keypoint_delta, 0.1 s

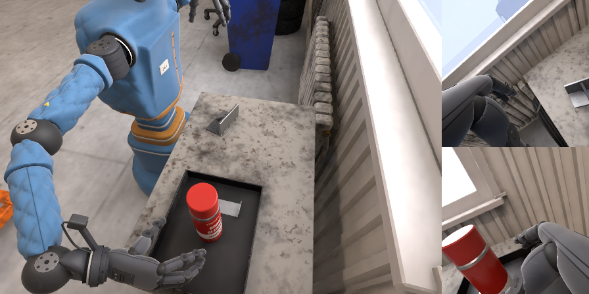R -110 490 139, 56 50 66, 77 -1 -64, 96, tips 17 -13 122, 29 104 124, 6 107 125, -18 107 121. L -57 330 803, 0 100 0, -97 0 26, 96, tips 17 13 122, 29 -106 123, 6 -107 125, -18 -107 121. Camera 1439, -4 79 62, 100 5 0

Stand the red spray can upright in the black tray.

R481489491t500500500i500501500m500500500r500500500 L500500500500500500500500500
